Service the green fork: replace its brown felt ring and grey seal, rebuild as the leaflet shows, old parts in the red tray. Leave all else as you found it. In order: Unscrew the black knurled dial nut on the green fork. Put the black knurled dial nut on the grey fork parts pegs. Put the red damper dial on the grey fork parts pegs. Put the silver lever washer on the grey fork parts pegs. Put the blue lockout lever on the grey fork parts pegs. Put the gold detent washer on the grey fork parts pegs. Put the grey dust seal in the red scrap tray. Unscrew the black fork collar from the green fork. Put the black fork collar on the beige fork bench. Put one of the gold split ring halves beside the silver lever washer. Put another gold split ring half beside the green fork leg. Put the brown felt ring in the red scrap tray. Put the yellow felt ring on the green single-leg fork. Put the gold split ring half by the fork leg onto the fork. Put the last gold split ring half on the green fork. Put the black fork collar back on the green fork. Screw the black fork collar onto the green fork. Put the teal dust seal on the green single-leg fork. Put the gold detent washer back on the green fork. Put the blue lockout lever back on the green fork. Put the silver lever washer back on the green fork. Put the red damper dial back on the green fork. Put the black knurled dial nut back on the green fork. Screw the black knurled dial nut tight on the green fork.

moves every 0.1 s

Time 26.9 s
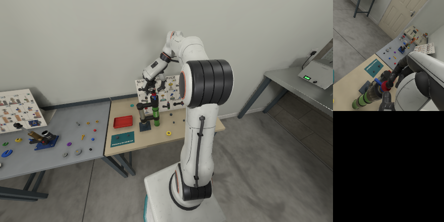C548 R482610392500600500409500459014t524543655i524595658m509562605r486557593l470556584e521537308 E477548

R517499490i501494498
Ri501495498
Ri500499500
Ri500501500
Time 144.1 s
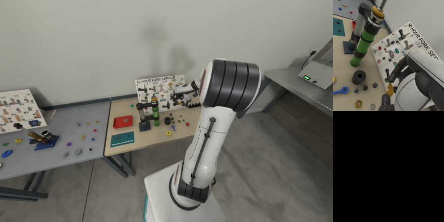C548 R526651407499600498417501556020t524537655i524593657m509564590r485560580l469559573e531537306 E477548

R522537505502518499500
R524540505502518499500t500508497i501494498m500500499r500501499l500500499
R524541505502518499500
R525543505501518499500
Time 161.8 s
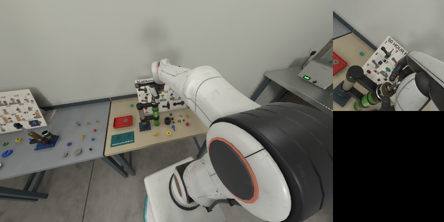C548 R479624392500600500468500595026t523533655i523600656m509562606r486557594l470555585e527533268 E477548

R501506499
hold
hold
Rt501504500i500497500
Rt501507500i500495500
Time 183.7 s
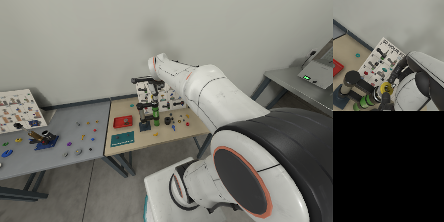C548 R479617392500600500475500597016t526540655i524591657m509564589r485561579l469560572e528533266 E477548

R502500499
R502501500
hold
R500502500t500506498i501493497
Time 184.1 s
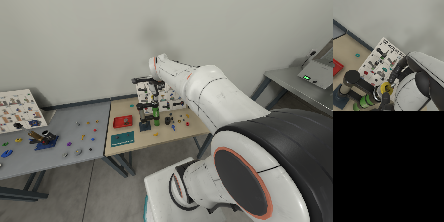C548 R480617392500600500475500597016t526540655i524591657m509564589r485561579l469560572e528533266 E477548

hold
hold
R500497500
R500493500
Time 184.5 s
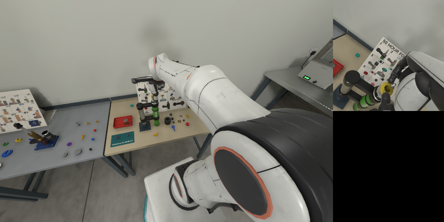C548 R479617392500600500475500597017t526540655i525591656m509564589r485561579l469560572e528533266 E477548

R500493500
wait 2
R501500500
R501501500
hold
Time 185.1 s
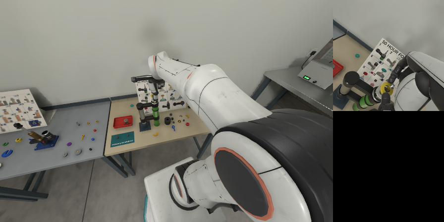C548 R480616392500600500475500597017t526540655i525591656m509564589r485561579l469560572e528533265 E477548

R501501500
R501501499
R500502499
R500501499
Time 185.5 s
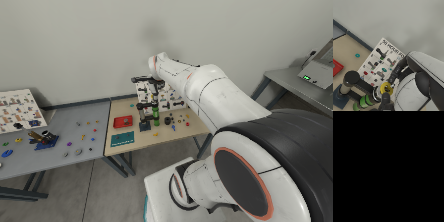C548 R480617392500600500475500597017t526540655i525591656m509564589r485561579l469560572e528533265 E477548

R501501499
R502500500
R502500501
R500500501
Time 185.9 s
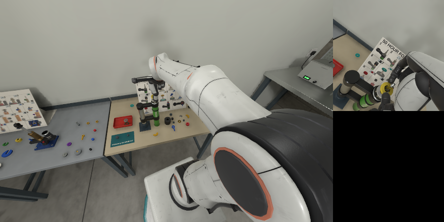C548 R480617392500600500475500597017t526540655i525591656m509564589r485561579l469560572e528533265 E477548

R499500501
R499499500t499507498
R500500498
R501500498
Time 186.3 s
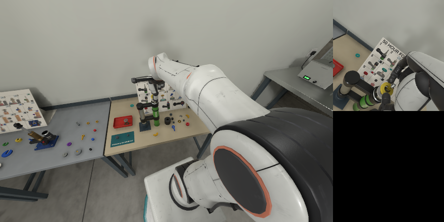C548 R479617392500600500475500597017t524540655i525591656m509564589r485561579l469560572e528533266 E477548

R502500499
R502500500
R501501501
hold
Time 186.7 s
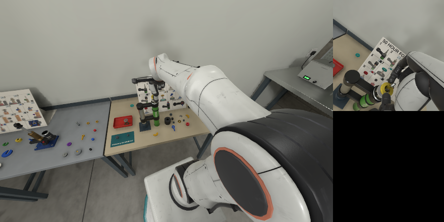C548 R480617392500600500475500597017t524540655i525591656m509564589r485561579l469560572e528533266 E477548

R500501500
hold
hold
R500501500
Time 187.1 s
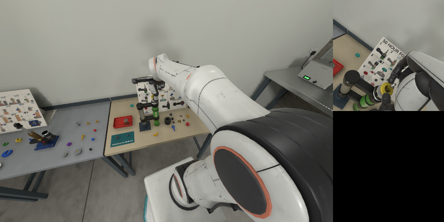C548 R480618392500600500475500597017t524540655i525591656m509564589r485561579l469560572e528533266 E477548

R500503500
R500505499
R501506499
R501507499
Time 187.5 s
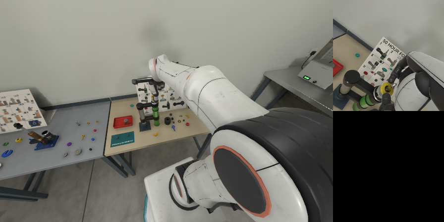C548 R480619392500600500475500597016t524540655i525591656m509564589r485561579l469560572e528533266 E477548

R501507499
R501505499
R500504499
R500503499
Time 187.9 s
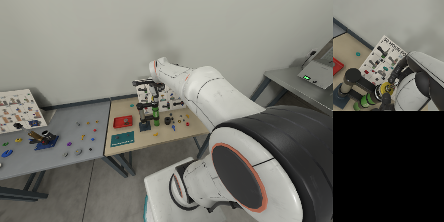C548 R480621392500600500475500597016t524540655i524591656m509564589r485561579l469560572e527533267 E477548

R501502499
hold
hold
hold
Rt501503499i501497499
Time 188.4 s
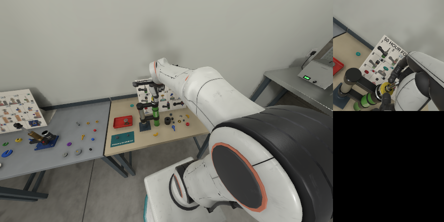C548 R480622392500600500475500597016t524540655i524591657m509564589r485561579l469560572e527533267 E477548

Rt500499500i500499500
R501499499i500501500
Rt500498500i500502500
Rt500497500i500503500
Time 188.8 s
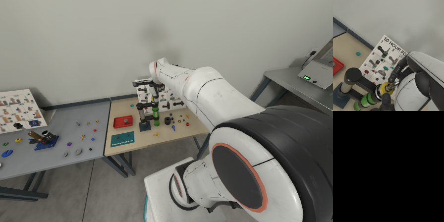C548 R480622392500600500475500597018t524539655i524592657m509564589r485561579l469560572e527533267 E477548

Rt499496500i499503500
Rt499494500i499507500m500499506r500500504l501498505
Rt499496500m500499508r500499506l500498504
Rm500500508r501495507l501497508
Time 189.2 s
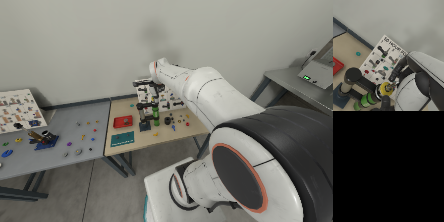C548 R480622392500600500475500597027t523533655i524599657m509563595r485560583l469558576e527533267 E477548

Rm500500508r500498507l501499505
Rm500499507r500501505l500500504
Rm500499506r500501505l501500502
Rr500500503l501500502
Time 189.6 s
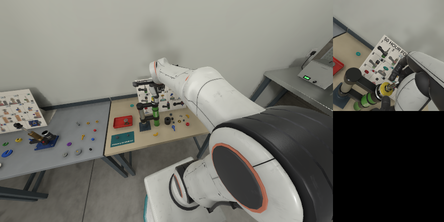C548 R480622392500600500475500597027t523533655i523600657m509562604r486558591l469556582e527533267 E477548

Rl501500502
R500497500r500499501l500500502
R500493500r500499501l500499502
R500484499
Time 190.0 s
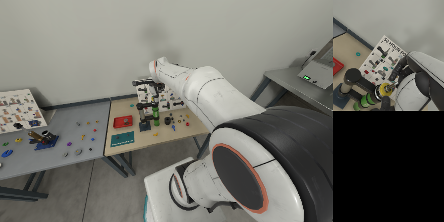C548 R480620392500600500475500597027t523533655i523600657m509562605r486557594l469556584e527533266 E477548

R501474499
R501466500
R501464500
R500467494499503499500
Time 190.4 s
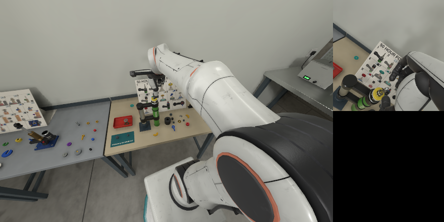C548 R480607392500600500475499597027t523533655i523600657m509562605r486557594l469555585e528533264 E477548

R500473484499509500500
R499482474500514500500
R498491468500518500500
R498499467499519499500
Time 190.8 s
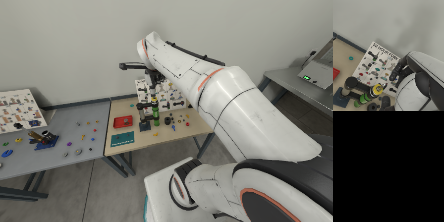C548 R479599382499600501495499600027t523533655i524600657m509562605r486557594l469555585e534535257 E477548

R498506470499518499500
R499513475499518499500
R499519481498518500500
R499524486498519500500
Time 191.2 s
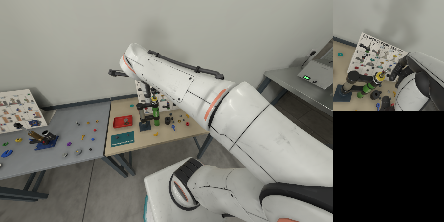C548 R479603371499600501523499597027t523533655i524600657m509562605r486557594l469555585e541537256 E477548

R499527490498519499500
R499528494499518499500
R500530497499518499500
R501531499499519500500
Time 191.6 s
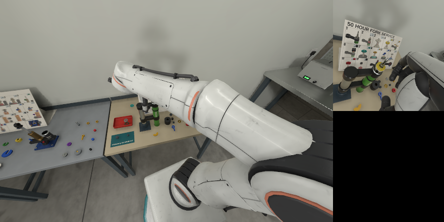C548 R479615368500600501549499587027t523533655i524600657m509562605r486557594l469555585e538535263 E477548

R500532500499519500500
R500533500499518500500
R500535500499518500500
R501541500499516500500
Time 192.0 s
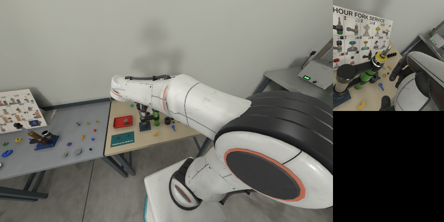C548 R479630368499600500572500569027t523533655i524600657m509562605r486557594l469555585e529532273 E477548

R500548501500510499500
R500552500500505500500
R500553499500502500500
R501554499
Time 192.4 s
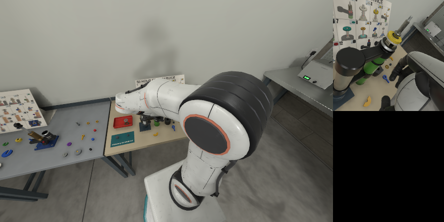C548 R479652368501600500579500561027t523533655i524600657m509562605r486557594l469555585e518532283 E477548

R501554500
R501555500
R500554500
R501548499
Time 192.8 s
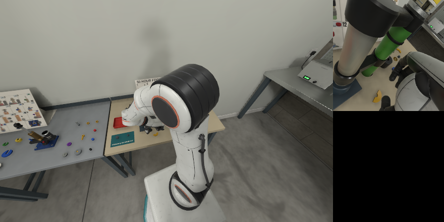C548 R479677368501600500579499561027t523533655i524600657m509562605r486557594l469555585e505536296 E477548

R501535499
R500521499
R500508500
hold
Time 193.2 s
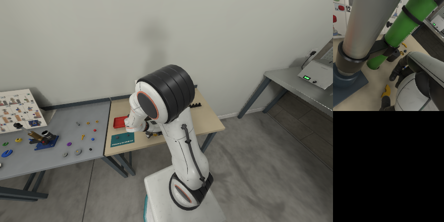C548 R479687368501600500579499561027t523533655i524600657m509562605r486557594l469555585e498539302 E477548

hold
hold
R501505500500505501500
R501510501500509501500
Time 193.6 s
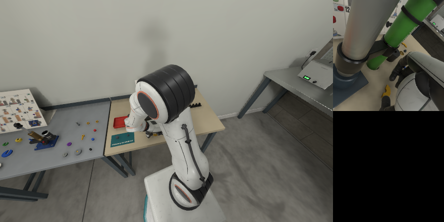C548 R479688368500600500581500559027t523533655i524600657m509562605r486557594l469555585e498539303 E477548

R501512501
R501509501
R501505500500500500500
hold
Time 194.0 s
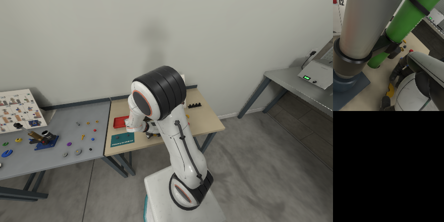C548 R479692368500600500584500554027t523533655i524600656m509562605r486557594l469555585e495542306 E477548

hold
R501499499t501505499i500497500
R501498499t501507499i500495500
R500498500
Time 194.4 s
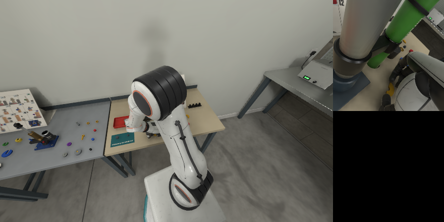C548 R479692368500600500584500554020t524538654i524596656m509562605r486557594l469555585e495541306 E477548

R500498500i501495500
Ri500495500
Rt500497500i500499500
Rt500501499i500498499m500500498r500500498l501500499
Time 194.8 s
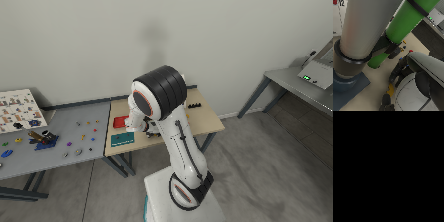C548 R479691368500600500584500555019t524537654i524594657m509562605r486557594l469555585e495541305 E477548

Rt501503499i501497498m500499495r500500496l501501496
Rt501507499i501494498r500500496
Rt501506499m500500495r500500496l501501496
Rt500503499i500496499m500500495r500500496l501501497
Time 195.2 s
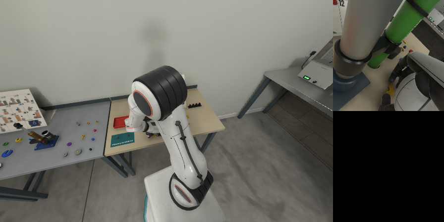C548 R479691368500600500584500555018t524538655i524594656m509561599r486557588l470557580e495541305 E477548

R501500500i501497499m500500496r500501496l500501497
Rm500501496r500501497l500501497
Rr500501498
Ri500497499m500501499r499502498
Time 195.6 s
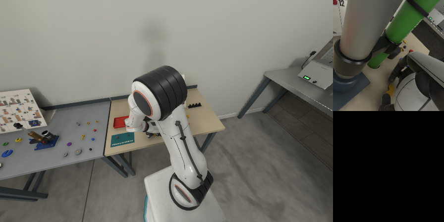C548 R479691368500600500584500555019t524538654i525594657m509562594r486558585l470558576e495541305 E477548

hold
hold
R501499500
R501498500
R501497499
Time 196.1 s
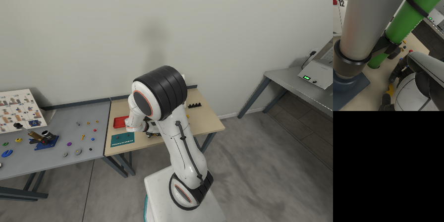C548 R479691368500600500584500555019t524538654i524594657m509563594r486559584l469558576e495541305 E477548

R501497499
R501497500
hold
R500498500
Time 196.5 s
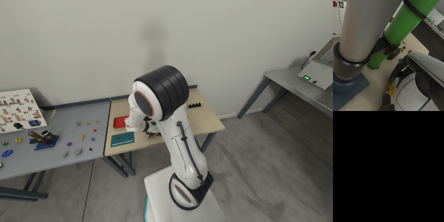C548 R479690368500600500584500555019t524538654i524593657m509563594r486559584l469558576e496541305 E477548

hold
hold
R501489499
R501476500500501500500
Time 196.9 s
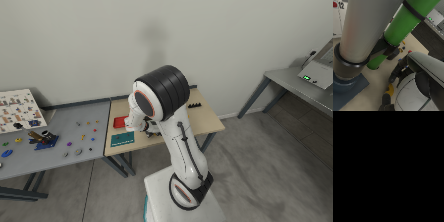C548 R479688368500600500584500555019t524538654i524594657m509563594r486559584l469558576e497540303 E477548

R501462501500502500500
R501452502500502500500i501496499
R501446503500502500500t500504499m500500499l500500499
R501445503499503500500t500505499i501495498m500501498r500501498l500501498
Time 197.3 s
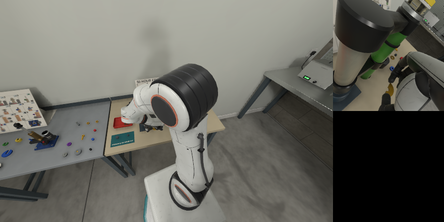C548 R479669369499600501585500552019t524538655i524593657m509563594r486559584l469558576e508535293 E477548

R501447503499503500500m500501497r500501497l500501497
R501445504500503500500t500506498i501494497m500501497r500501497
R502445504500503499500m500500497r500501498
R501446504499504499500m500500498
